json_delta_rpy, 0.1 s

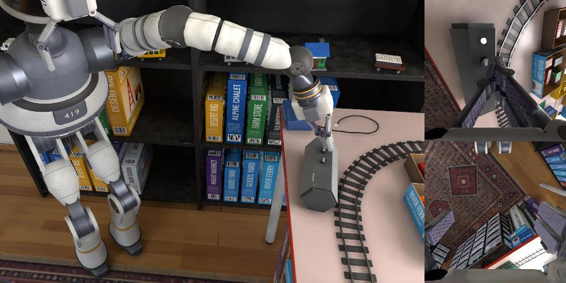R 281 15 349, 0 0 -100, 0 100 0, 120. L 618 446 117, 38 27 -88, 72 51 47, 0. Camera 930 -184 675, -58 48 -66, 63 77 0

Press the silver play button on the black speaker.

{"left": {"position": {"x": 3.7, "y": -5.2, "z": -0.1}}}
